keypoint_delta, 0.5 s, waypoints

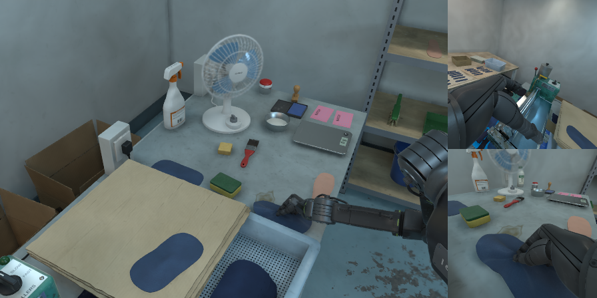R 214 928 891, -60 79 11, 18 0 98, 0, tips 15 33 106, 14 45 106, 5 37 62, -8 34 55, -18 33 49. L 58 474 143, -36 55 75, 91 1 42, 81, tips 13 10 103, 18 -89 104, 3 -89 105, -11 -90 102, -24 -88 86. Camera 940, 2 60 80, 100 -3 0

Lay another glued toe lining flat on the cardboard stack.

R474342503481482504481482504t499509497i502491497m500500495r499501496l500501496 L500500501499500500499500500
